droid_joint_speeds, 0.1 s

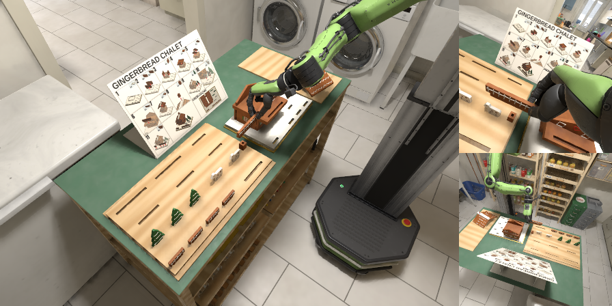R joints -4 42 102 -87 99, 429 -493 175, 23 -6 -97, 5 -100 8, 4, tips 15 35 124, 23 54 125, 6 54 125, -10 43 56. Torso joints 910. Base. Camera 1018 -127 836, -48 -39 -78, -62 78 -1

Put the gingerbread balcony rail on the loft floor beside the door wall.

[-0.02, 0.02, 0.02, 0.00, 0.02, 1.00, 0.000, 0.000, 0.000, 0.000, 0.000, 0.000, 0.000, 0.000, 0.000, 0.000, 0.000, 0.000, 0.000, -0.283, 0.000, 0.00]
